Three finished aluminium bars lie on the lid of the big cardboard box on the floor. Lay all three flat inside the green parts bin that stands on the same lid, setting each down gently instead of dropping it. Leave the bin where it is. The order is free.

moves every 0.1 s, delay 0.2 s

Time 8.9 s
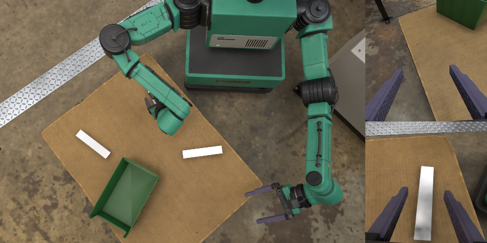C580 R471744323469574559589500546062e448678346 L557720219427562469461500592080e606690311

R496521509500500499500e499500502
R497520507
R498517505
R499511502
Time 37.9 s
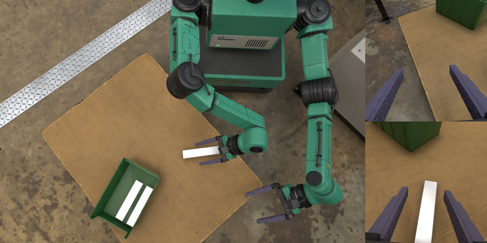C580 R516741265427567486480499598062e501675315 L558720219427562469461500592080e606690311

R503501502
hold
hold
hold
hold
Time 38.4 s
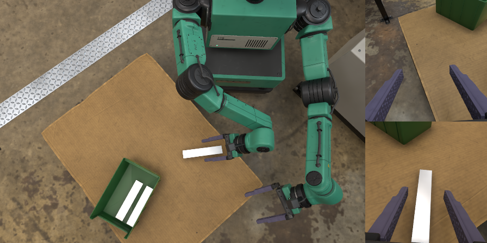C580 R520743268426566490486499599062e508678315 L558720219427562469461500592080e606690311

hold
R499500500 L500499501
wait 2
R500499500
hold
R499501500
R497506500
R494512499499500500500
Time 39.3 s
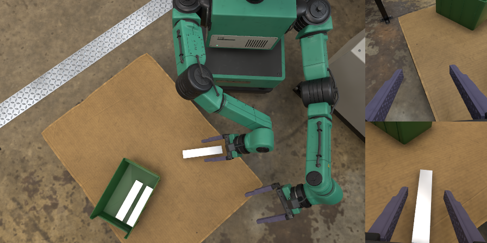C580 R520744268426566490486499599062e507678315 L558720219427562469461500592080e606690311

R492518498
R492520498499500500500
R494519499
R496514499
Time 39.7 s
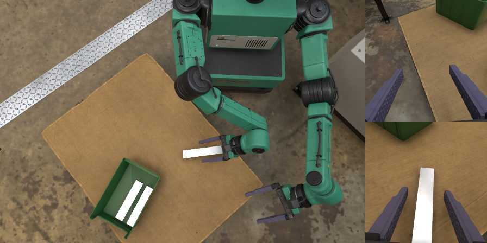C580 R518749267426566490486500599062e507681314 L558720219427562469461500592080e606690311

R498509500
R499503500
hold
hold
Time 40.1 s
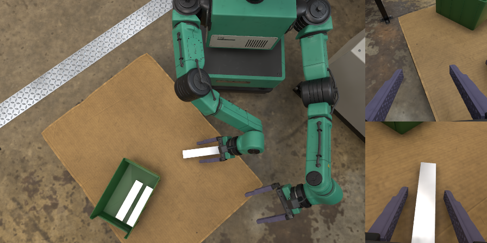C580 R516756267426566489486500599062e507685314 L558720219427562469461500592080e606690311

R500500501500500500460
R500499501500500500460
R500499500500500500460
R500499500500501500468
hold
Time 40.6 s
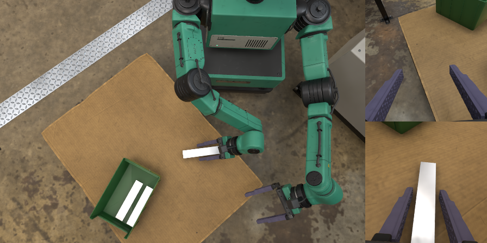C580 R516756267426566489486500599032e507685314 L558720219427562469461500592080e606690311

hold
R499497500
R499492500500499500500
R496483498499498500500
